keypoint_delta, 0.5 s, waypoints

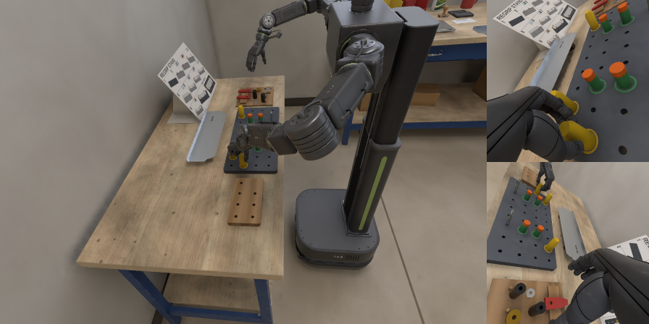R 16 557 1303, 0 100 0, -67 0 -74, 81, tips 13 -10 103, 18 89 104, 3 90 105, -11 90 102, -24 88 86. L -80 680 761, 1 100 2, 62 1 -78, 21, tips 12 -21 104, 20 -54 106, 6 -55 105, -8 -35 47, -18 -35 43. Base. Camera 1593, -8 68 73, 99 11 0

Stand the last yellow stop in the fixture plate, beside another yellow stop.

R500500500t500500500i500500500l500500500 L500501500513500484488499516t500509500i499488499m500489500r500501503l500501502 B500500500
